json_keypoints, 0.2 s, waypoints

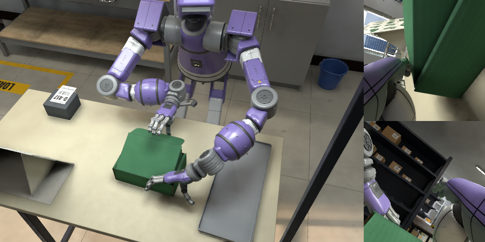R 491 -18 956, 77 -4 -64, 64 -4 77, 96, tips 15 -37 106, 21 129 107, 4 130 108, -13 131 104. L 672 62 849, 51 -13 -85, 9 99 -9, 96, tips 15 36 107, 20 -129 107, 4 -130 108, -12 -131 105. Base. Camera 1225 286 1916, -64 -20 -74, -28 96 -2
{"right": {"points": [398.9, -12.6, 1033.2, 453.6, -15.7, 911.7, 527.9, -19.9, 1000.6], "thumb": [14.7, -36.7, 105.7], "index": [21.4, 129.4, 107.0], "middle": [4.0, 130.3, 108.4], "ring": [-12.5, 131.0, 104.1]}, "left": {"points": [610.3, 77.2, 951.1, 676.9, 119.7, 843.8, 666.4, 4.7, 854.4], "thumb": [14.9, 35.8, 106.6], "index": [19.5, -128.8, 107.3], "middle": [3.9, -130.1, 108.3], "ring": [-12.3, -130.8, 104.7]}, "base": [0.0, 0.0, 0.000]}

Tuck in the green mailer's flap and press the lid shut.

{"right": {"points": [405.8, -13.2, 1030.7, 467.1, -16.7, 912.4, 536.4, -20.7, 1005.3], "thumb": [15.4, -36.6, 106.1], "index": [21.3, 129.2, 107.3], "ring": [-12.4, 130.4, 104.7]}, "left": {"points": [609.1, 77.6, 950.4, 675.7, 119.2, 842.8, 663.7, 4.8, 853.1], "thumb": [14.9, 35.7, 106.6], "index": [24.5, -130.8, 106.3], "middle": [4.0, -130.5, 107.9], "ring": [-12.8, -130.4, 105.0]}, "base": [-0.2, -0.2, 0.000]}
